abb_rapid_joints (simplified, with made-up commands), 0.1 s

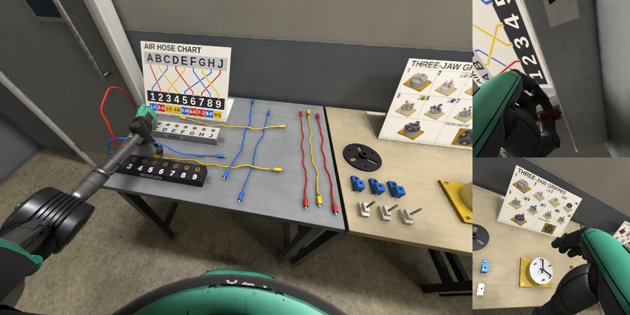R joints 71 114 -27 112 -85 95 -145, 294 -503 491, 1 0 -100, 86 -51 1, 96, tips 15 -12 123, 21 106 124, 4 106 125, -13 107 122, -28 104 102. L joints 37 30 -29 54 -36 -29 9, 678 474 55, 39 84 -38, -92 40 -5, 1, tips 15 -37 105, 18 -60 109, 7 -45 62, -10 -43 56, -23 -42 50. Torso joints 321. Base. Head 5 48. Camera 99 4 551, 62 6 -78, 8 -100 -1
T_ROB_R: MoveAbsJ [71.2,114.1,-26.5,112.5,-85.3,94.8,-145.4], v10, fine, tool0;
T_ROB_R: g_MoveTo 96.0;
T_ROB_R: Set_thumb [15.0,-12.1,123.1];
T_ROB_R: Set_index [21.1,105.7,124.2];
T_ROB_R: Set_middle [4.0,106.3,125.3];
T_ROB_R: Set_ring [-12.5,106.7,121.6];
T_ROB_R: Set_little [-28.1,104.4,102.2];
T_ROB_L: MoveAbsJ [36.7,30.1,-28.6,54.5,-35.9,-28.9,9.0], v10, fine, tool0;
T_ROB_L: g_MoveTo 1.0;
T_ROB_L: Set_thumb [14.7,-36.8,104.9];
T_ROB_L: Set_index [17.8,-60.2,109.4];
T_ROB_L: Set_middle [6.6,-45.3,62.0];
T_ROB_L: Set_ring [-10.3,-43.0,55.7];
T_ROB_L: Set_little [-22.5,-42.3,50.4];
Set_torso [320.5];
Set_base [0.0,0.0,0.0];
Set_head [4.8,48.2];

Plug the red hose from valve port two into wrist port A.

T_ROB_R: MoveAbsJ [70.9,113.9,-26.0,112.5,-85.4,95.1,-145.2], v20, fine, tool0;
T_ROB_L: MoveAbsJ [35.3,30.3,-28.7,55.2,-36.1,-29.4,9.3], v150, fine, tool0;
T_ROB_L: g_MoveTo 0.5;
T_ROB_L: Set_thumb [20.3,-56.1,92.0];
T_ROB_L: Set_index [23.9,-35.3,91.0];
T_ROB_L: Set_middle [6.7,-45.3,62.1];
T_ROB_L: Set_ring [-10.4,-43.0,55.7];
T_ROB_L: Set_little [-21.9,-42.3,51.0];
Set_head [4.8,48.1];
